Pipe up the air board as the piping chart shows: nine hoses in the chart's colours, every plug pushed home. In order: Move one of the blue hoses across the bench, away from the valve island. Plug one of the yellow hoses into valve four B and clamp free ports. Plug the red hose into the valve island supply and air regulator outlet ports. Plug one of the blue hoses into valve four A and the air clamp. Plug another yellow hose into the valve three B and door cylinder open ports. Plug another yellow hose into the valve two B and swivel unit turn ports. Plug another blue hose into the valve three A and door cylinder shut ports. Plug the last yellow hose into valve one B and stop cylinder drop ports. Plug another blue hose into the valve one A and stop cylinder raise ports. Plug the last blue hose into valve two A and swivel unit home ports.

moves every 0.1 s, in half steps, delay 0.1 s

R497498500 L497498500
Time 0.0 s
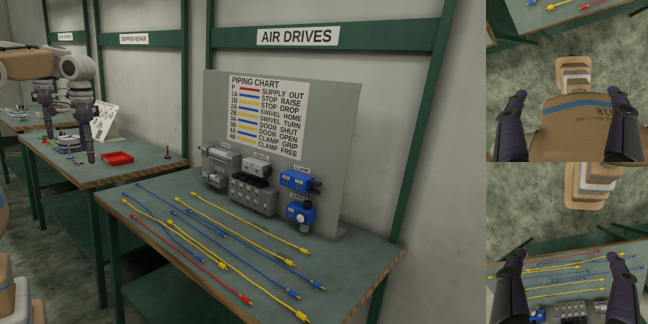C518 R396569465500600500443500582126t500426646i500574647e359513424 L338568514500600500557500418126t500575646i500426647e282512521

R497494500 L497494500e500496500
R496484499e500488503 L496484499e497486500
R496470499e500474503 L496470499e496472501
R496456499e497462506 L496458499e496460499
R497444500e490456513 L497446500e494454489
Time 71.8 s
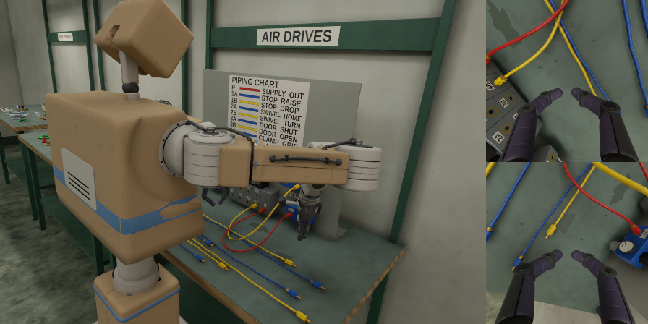C518 R560630468499596529516472595014t500484646i500515647e565547397 L485641540518598509408520466013t500515646i500485647e425552549

R500530463483536505500 L456506501491472511500
R500528463484534504500 L456504501490470510500
R502528465483534503500 L459504501491472508500
R502530462482534504500 L459508501493472510500e490496504
R500530466483532505500 L463510500493472510500e499490501
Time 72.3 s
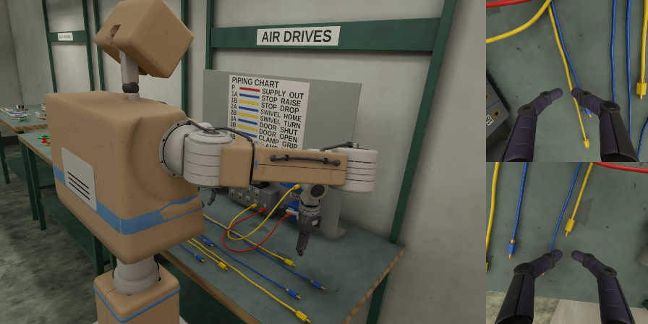C518 R561638458502599513546487588014t500484646i500515647e565550399 L474643540508600505419509442013t500515646i500485647e421554551

R500530472484528504500 L470512501494476508500e500500500
R500530480489524503500 L476516501496480507500e501510499
R499524487491518503500 L484516498496486504500
R499516493494512500500 L492512497497492503500
R497506497
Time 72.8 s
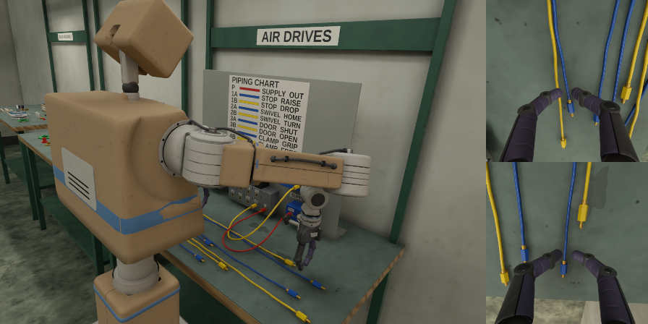C518 R562647452499600501566499575014t500484646i500515647e564554403 L467647540500600501432501427013t500515646i500485647e420555551

L497500500
hold
hold
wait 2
R501498493 L491500503500494500500
R506500489 L484502507500490500500
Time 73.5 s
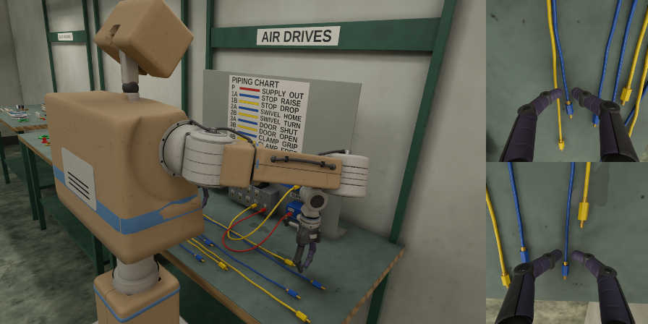C518 R562648452500600500568500574014t500484646i500515647e563555404 L467648541500600500433500426013t500515646i500485647e420555551

R507502487500498500500 L480502511499486499500
R507502487 L480504511499488499500
R510508485 L481510513500492500500
R513516485 L481516513
R511520486 L484520510
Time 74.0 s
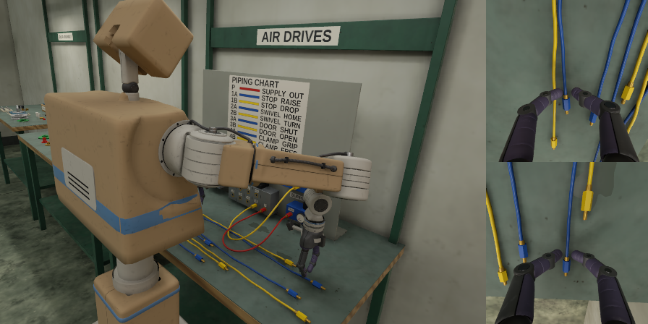C518 R564649449500600500567500574014t500484646i500515647e564555401 L463650543500600500440500420013t500515646i500485647e416557552

R507520490 L486520505
R501516493 L491516503
R500510497t500506500i500495500 L497510500t500495500i500506500
R499506499 L499506499
R497504500t500506500i500495500 L499504499t500495500i500506500
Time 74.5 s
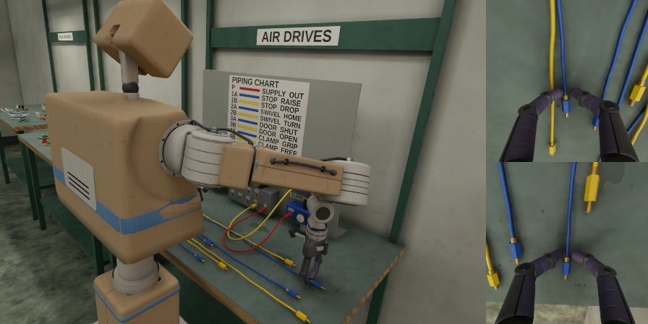C518 R566655447500600500567500574009t500487646i500513647e563558400 L461655545500600500440500420009t500513646i500487647e414559552

R496500499t500506500i500495500 Lt500495500i500506500
Rt500506500i500494500 Lt500495500i500506500
Rt500506499 Lt500494499i500507499
Rt500508499i500492499 Lt500497499i500505499
Rt500509496i500488495 Lt500487494i500518491
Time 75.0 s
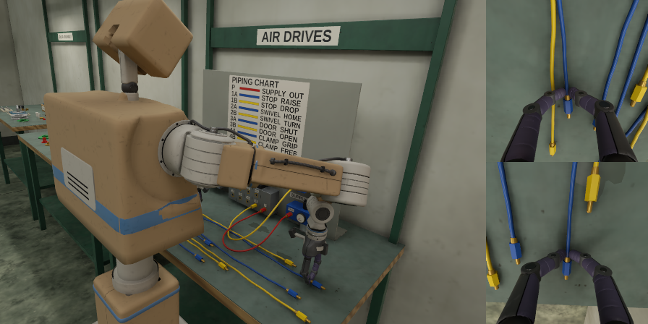C518 R566655447500600500567500574003t500491648i500510648e563558400 L461655545500600500440500420003t500510647i500491648e414559552

Rt500520489i500473485 Lt500477488i500532481
Rt500530482i500460473 Lt500470481i500541470
Rt500532480i500458470 L497500497i500541471
R499494499i500458471 L497494497
R499484499 L496484499
